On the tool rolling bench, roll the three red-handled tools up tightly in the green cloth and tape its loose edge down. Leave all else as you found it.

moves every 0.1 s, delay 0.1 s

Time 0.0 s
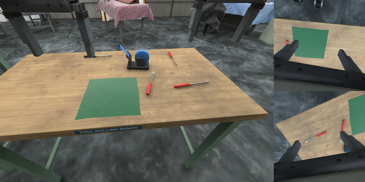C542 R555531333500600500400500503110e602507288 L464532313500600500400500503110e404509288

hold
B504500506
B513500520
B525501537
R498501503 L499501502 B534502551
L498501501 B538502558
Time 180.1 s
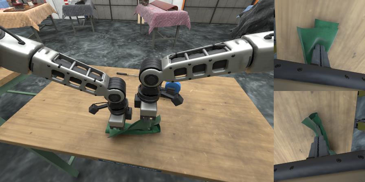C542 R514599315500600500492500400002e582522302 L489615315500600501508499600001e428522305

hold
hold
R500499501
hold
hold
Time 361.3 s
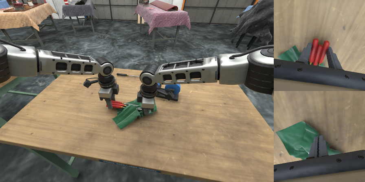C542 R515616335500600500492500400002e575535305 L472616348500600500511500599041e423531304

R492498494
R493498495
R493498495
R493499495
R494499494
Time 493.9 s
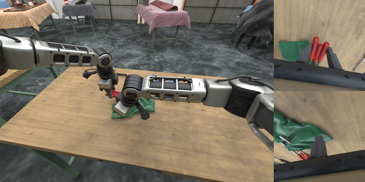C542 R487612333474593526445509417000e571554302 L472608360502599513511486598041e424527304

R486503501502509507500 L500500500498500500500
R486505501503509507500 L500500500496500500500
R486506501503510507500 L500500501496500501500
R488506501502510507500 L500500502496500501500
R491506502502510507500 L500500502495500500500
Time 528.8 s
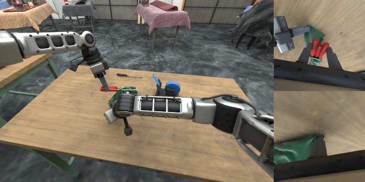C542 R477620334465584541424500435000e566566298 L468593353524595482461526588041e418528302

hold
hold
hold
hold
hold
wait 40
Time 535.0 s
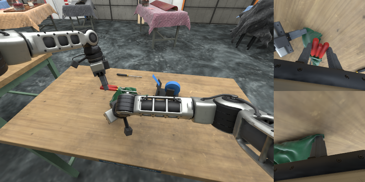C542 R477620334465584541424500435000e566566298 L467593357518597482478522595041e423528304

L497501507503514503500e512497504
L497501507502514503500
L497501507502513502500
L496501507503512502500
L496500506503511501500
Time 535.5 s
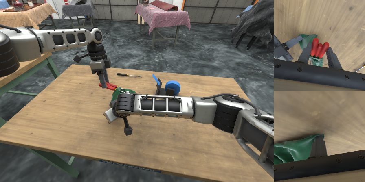C542 R477619334465584541424500435000e566565299 L466593360508598483502517599041e429527306

L496500506503511501500
L496500506503511501500
L496500505503510501500
L496500505503510501500
L497500505504511501500
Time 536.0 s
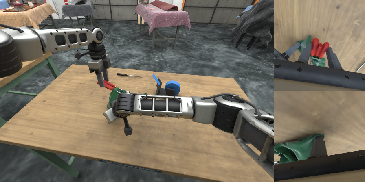C542 R477619334465584541424500435000e567565299 L463593363503599487522512597041e430527306

L498500505503510501500
L498499504502506501500
L499499504
L499498503
L500498503
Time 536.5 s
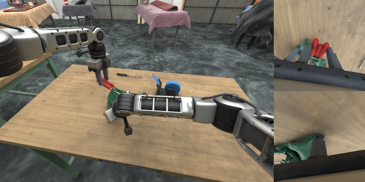C542 R477619334465584541424500435000e567565299 L462593365500600491531509595041e430527306

L500498503
L500498502
L499497502
L499497502
L500498502
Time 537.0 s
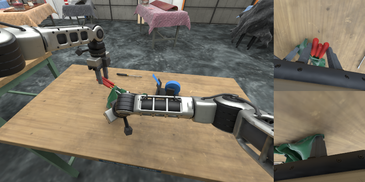C542 R477619334465584541424500435000e567565299 L462591366500600491531509595041e431527307

hold
hold
hold
hold
L500499500
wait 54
L499499502
L499497503501500500500
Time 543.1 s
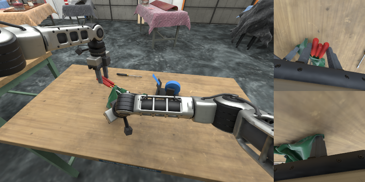C542 R477619334465584541424500435000e567565299 L462591367500600491531509595041e432527307

L499496503
L498496503501500500500e501494500
L498496502501500500500
L498497502501500501500
L498498501501500501500
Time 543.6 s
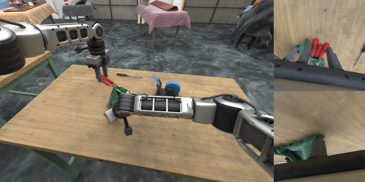C542 R477619334465584541424500435000e566566298 L461590368500600493531507595041e432526307

L499498501
L499498502501500500500
L500499502502500500500
L500499501
hold
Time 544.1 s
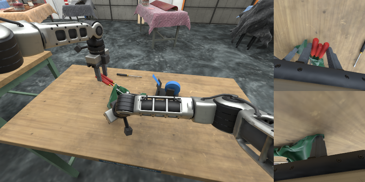C542 R477619334465584541424500435000e566566298 L461589368498600495532505595041e431525306

hold
hold
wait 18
L501503495500499498500
L501507490501497497500
R502501498498499499500 L500508489501497497500
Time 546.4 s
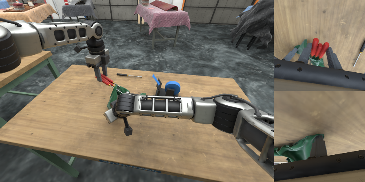C542 R477619334465584541424500435000e566566298 L461590367500600495530504595041e427525305

R503497496498497498500 L501507489501497496500
R504491496498496498500 L502506490501497496500
R505486495498496498500 L502505491501497496500
R508485495497493496500 L502504491500497496500
R511486494495489494514 L501504491499497497500
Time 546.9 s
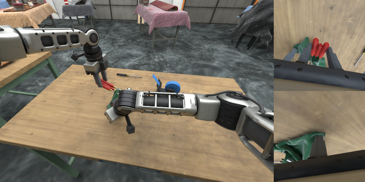C542 R479615332466587536429501430000e569561300 L462593361507600498525500597041e419526302

R515486494494488493507 L501503491499497497500
R519485493494488493494e511480505 L501503492499497497500
R522484493495488493500 L500503492499496497500
R523485494495488492503 L500504492499496496500
R523488494494488492500 L501503492500497496500
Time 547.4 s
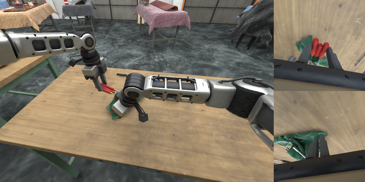C542 R489607328472594520447502416007e576552302 L463595357513599497518500598041e414527300

R523490494494487493503 L501503493500497497500
R525493496496488492500 L501502494499497497500
R526494500497489492500 L501502495499497497500
R528495501497489492500 L501502495499497497500
R531495502498489492504 L501501496499497496500e494499496
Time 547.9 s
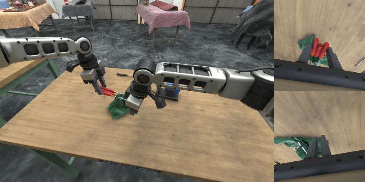C542 R503602327483598506468501405010e582546302 L463597353519598498512500599041e410528297

R531496502498489492500 L501500497500497496500
R528496503498489492500 L500500499500497497500
R522497503498489492500
R516498503498490493500 L500500500
R508499501499494495500
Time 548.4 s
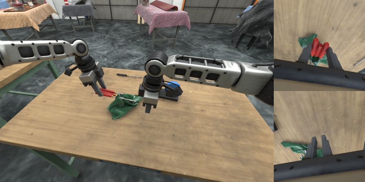C542 R518600328497600501489501401014e586542301 L463598352524597498508500600041e409528296

R502499500500498498505
hold
R500500500500500500496
hold
hold
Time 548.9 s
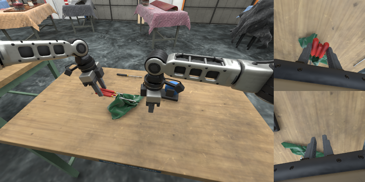C542 R519600329500600500492500400015e586542301 L463598352524597498508500600041e409528296

hold
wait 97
L500501496501494499500
L499502492502488499500
L498501491502487499500
L498501492501487499500
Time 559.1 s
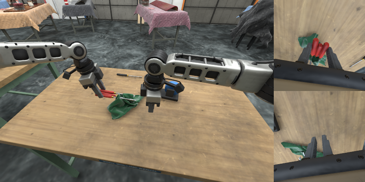C542 R519600329500600500492500400015e586542301 L463598350525597504494498600041e405528293

L499503492501486500500
R500500500500500500503 L499503492502486500500
R499500502500500502500 L499502492502487499500e493494493
R498500505500500503493e501499500 L499502492502487499500
R498501508500500503500 L500502493502487499500
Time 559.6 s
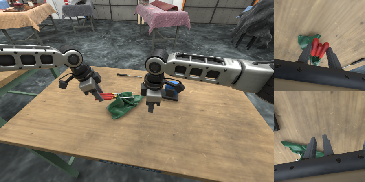C542 R518599330498600500492500400014e586542301 L462599345523596514468494594041e400525289

R496500511501500503496 L501502493502487499500
R495500512500500504500 L501503493502487500500
R495500513500500504500 L501503492502487501500
R495500513501500503500 L504504492502486502500
R494500512501500503500 L506504492503486502500
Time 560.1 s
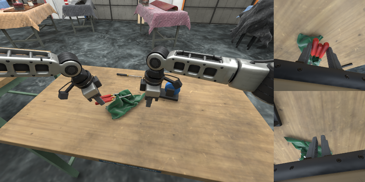C542 R516599336491600501492500400010e584543302 L463601341517596523445490583041e399524288

R492502511500500504500 L506504491503487501500
R489504511500500504497 L506504491503487501500
R485506513501500505504 L507504492502487501500
R483508513501500505490 L507504492502487501500
R483509512501500504500 L506503493503486502500
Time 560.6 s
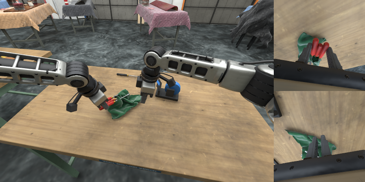C542 R509602343483599501492500400010e579546303 L467603337508595531426484565041e402524291

R484508511501500504500 L505503494503486502500e512498509
R488507509501501505500 L504502496503487501500
R492504507501501505500 L502501498502488501500
R496501504 L501500499501492501500
hold
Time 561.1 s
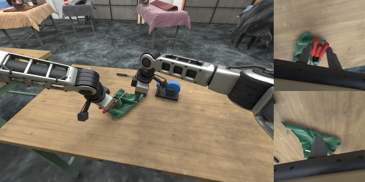C542 R503605347476597502492500400000e574548303 L469604335497593536414479546041e407523295

hold
hold
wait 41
R496507506
R493514512
R493516513
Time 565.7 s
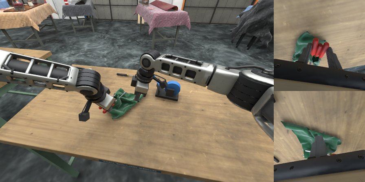C542 R502607349476597502492500400000e571550303 L469604335497593536414479546041e407523295

R495514511
R496512508 L500500499
R497511506
R498511504 L500500500500499500500
R498510503 L501500501500497500500
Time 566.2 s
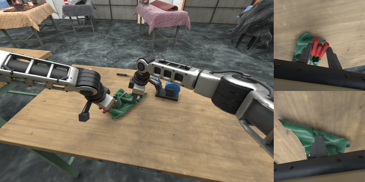C542 R499614354476597502492500400000e564553303 L469604335497593536414479546041e408523295

R499510502 L501500501500496500500
R499510501 L502501500500497500500
R499509501 L502501500500497500500
R499507501 L501501501501497500500
R500505501 L501501501501496500500
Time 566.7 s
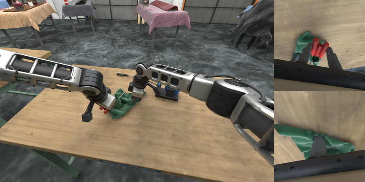C542 R499620355476597502492500400000e562555303 L469605335495593536411479541041e409524296

R500504500 L501500501500497500500
L500500501500498500500
hold
L498500500
L497499501
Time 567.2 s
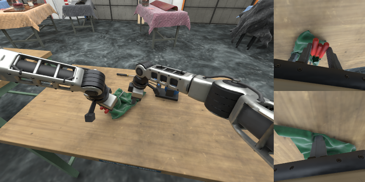C542 R499620355476597503492501400000e562555303 L469605335493593536409479537041e410524297

L497499501500500501500
L496499500
L496499501501500501500
L496499501
L496499501
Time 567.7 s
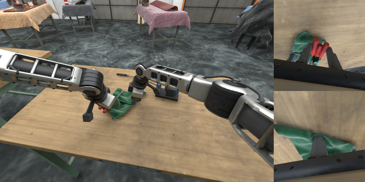C542 R499620355476597503492501400000e562555303 L468605335492593537410478537041e409524296

L495499502
L495499502500500501500
L496499501
L497499501501499501500
L497499500
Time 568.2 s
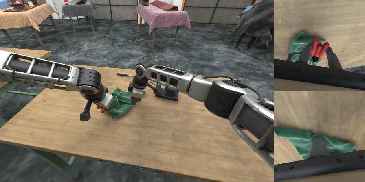C542 R498620355476597503492501400000e562555303 L466604336492593536410477538041e407524295

hold
hold
hold
hold
hold
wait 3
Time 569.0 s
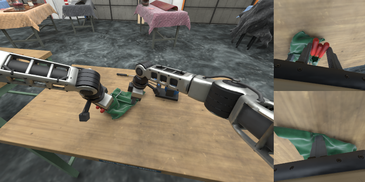C542 R498620355475597503492501400000e562555303 L465604335492593537410477538041e407524295

hold
hold
hold
hold
hold
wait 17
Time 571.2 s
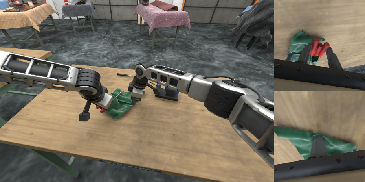C542 R498620355475597503492501400000e562555303 L465604335491593537410477538041e407524295

hold
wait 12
L499500500501499502500
L498501500502498503500
L497501499503497504500
L497500499503497504500
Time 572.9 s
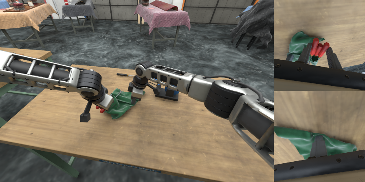C542 R498620355475597503492501400000e562555303 L465604335488592538411473536042e409524296

L497500499503497504500
L496500499503497503500
L496500500503497504500
L498500500502498504496e508496504
Re499498501 L500501500502498503500
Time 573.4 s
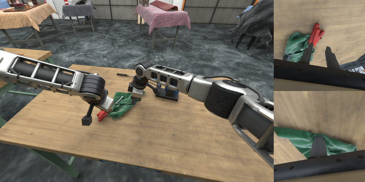C542 R498619355475597503492501400000e562555303 L464604335480588542411466531034e411523298

L500500500502498503500
hold
hold
hold
L498496502497506498500
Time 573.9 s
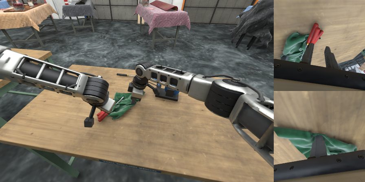C542 R498620355475597503492501400000e562555303 L463604335477587543412463529030e413523299

L497492503494513497500
L497491504493515497500
L498492504493514497500
L498493504493514497500
L499495504493515497500
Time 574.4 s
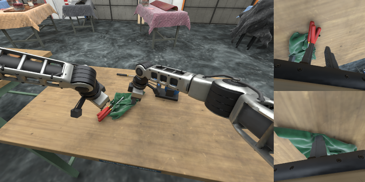C542 R498620355475597503492501400000e562555303 L462600337493593536421473555030e404520292

L501498505494516499500
L502500507494516502500
L503500508494517503500
L503500509494517502500
L503501510494517502500
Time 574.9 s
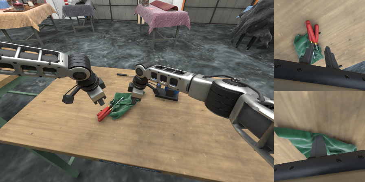C542 R498620355475597503492501400000e562555303 L463599340501597525443480579030e404520292

L503502511494517503500
L504501511494517503500e512499508
L504501511494517503500
L503500511494517503500
L502500510494517502500
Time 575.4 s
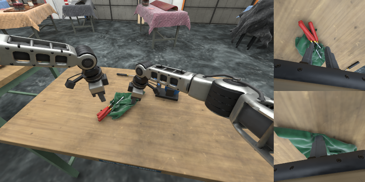C542 R498620355476597503492501400000e562554303 L465599346503599513472488595030e410520297

L502501508494517502500
L502500507494517503500
L502500505494517503500
L501500503495516502500
L500501501497510501500
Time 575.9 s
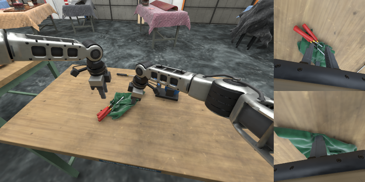C542 R498620355475597503492501400000e562554303 L466599349501600501505499600030e416523300

hold
L500500501
hold
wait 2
L499501497499492500503e499496499
L498501493499485500500
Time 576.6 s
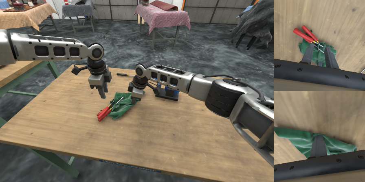C542 R498620355475597503492501400000e562555303 L466600349500600499502501600034e416523301

L499501492499482500495
L499502492499482500500
L499503493498482499500
L498503494498482499500
L499504493499482500500e497497498
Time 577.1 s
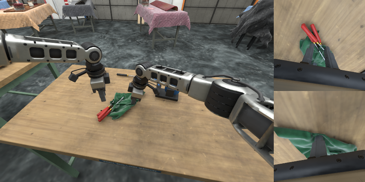C542 R498620355475597503492501400000e562555303 L465601345502600497468503595029e414523299

L499504493499482500500e498497498
L499504493499482500503e497499498
L499505493499482500500e496500498
L499505494499482499494e496500498
L499505494498483499500e497500498
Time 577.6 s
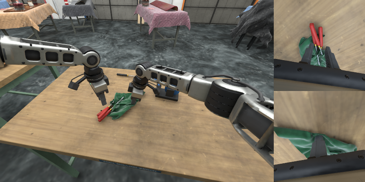C542 R498620355475597503492501400000e562555303 L464603341503600497438505578025e412522298

L499505494498485500500
L499506493498486500500
L499508492497487499500
L499509492497488499500
L500509493498488500500
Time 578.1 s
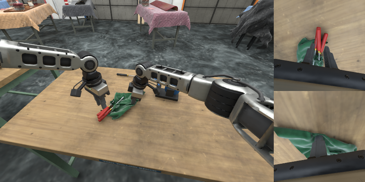C542 R498620355476597503492501400000e562555303 L464607336506600493419509558026e410523297

L500509494498488500500
L500510496497488500500
L500510497497488499500
L501509498499493499500
L500509500500498500500
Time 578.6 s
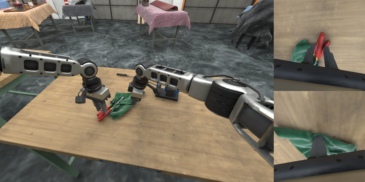C542 R498620355476597503492501400000e562555303 L464612334508599491409511540026e410526297

L500510500
L500510501
L500508501e503501502
L500506501
hold
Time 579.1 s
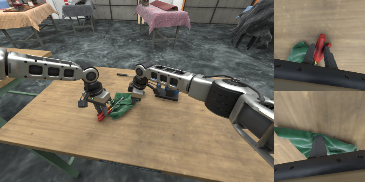C542 R498620355475597503492501400000e562555303 L464617334508599491409511540026e411528298

hold
hold
hold
hold
hold
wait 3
